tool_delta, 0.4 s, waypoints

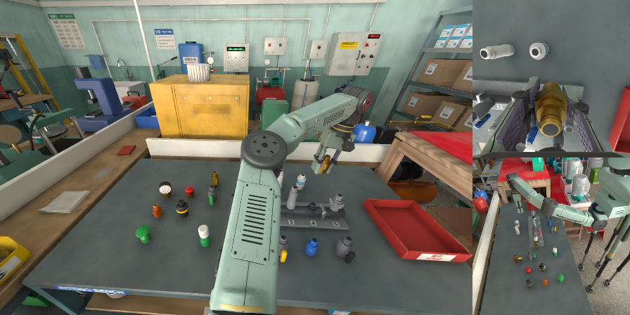R 315 370 510, -14 99 -1, 99 13 -5, 33. Base. Camera 516, 0 54 84, 100 0 0

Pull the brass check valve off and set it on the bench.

R548555543485502501488 B500500500
